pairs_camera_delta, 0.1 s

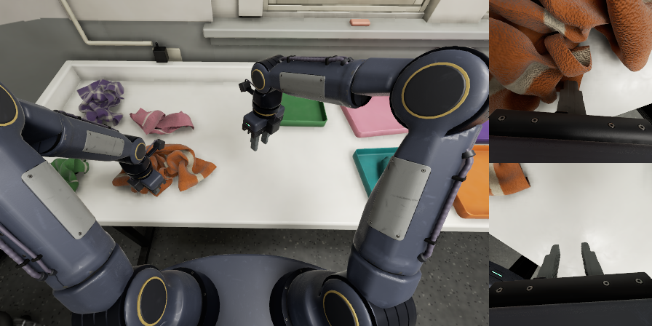R 45 -60 682, -6 60 80, 73 -52 45, 33. L -288 87 743, -1 54 84, 83 47 -29, 0. Base. Head 0 56. Camera 681, 0 -56 -83

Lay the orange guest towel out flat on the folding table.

R: position x=+0 y=+0 z=+0 | L: position x=-1 y=+2 z=+2 rotation rx=-0.1 ry=+0.0 rz=+0.1 grip=+1 | head pan=-0.1 tilt=+0.0
